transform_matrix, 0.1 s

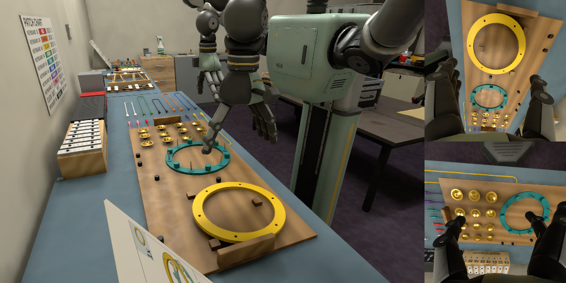R 395 -121 1005, -1 0 -100, -6 100 0, 112, tips 0 -66 145, 23 103 129, 0 64 147, -23 103 129. L 509 280 1013, 0 0 -100, 100 0 0, 126, tips 0 76 145, 23 -74 147, 0 -74 147, -23 -74 147. Base. Camera 769 685 1239, -39 -81 -43, -90 44 0
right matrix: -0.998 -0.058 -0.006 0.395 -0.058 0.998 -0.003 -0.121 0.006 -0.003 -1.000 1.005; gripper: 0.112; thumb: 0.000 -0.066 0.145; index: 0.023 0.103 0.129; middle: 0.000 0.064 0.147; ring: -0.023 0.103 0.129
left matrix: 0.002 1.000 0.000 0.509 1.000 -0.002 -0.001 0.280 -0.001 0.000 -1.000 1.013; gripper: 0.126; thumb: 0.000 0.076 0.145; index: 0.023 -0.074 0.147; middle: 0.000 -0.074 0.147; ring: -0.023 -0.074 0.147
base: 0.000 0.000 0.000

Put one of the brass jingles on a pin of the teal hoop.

right matrix: -0.991 -0.136 0.002 0.398 -0.136 0.991 -0.003 -0.124 -0.002 -0.003 -1.000 0.980; gripper: 0.096; thumb: 0.000 -0.058 0.145; middle: 0.000 0.053 0.147
left matrix: 0.002 1.000 -0.001 0.509 1.000 -0.002 -0.001 0.280 -0.001 -0.001 -1.000 1.013
